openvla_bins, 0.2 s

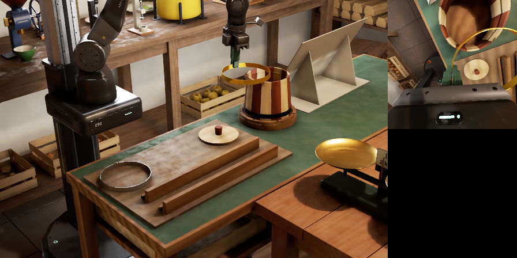R 143 -230 2040, 0 86 51, 41 47 -78, 3. Base. Camera 936, -4 -89 -45

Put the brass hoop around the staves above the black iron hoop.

156 118 148 128 128 128 1 128 128 128
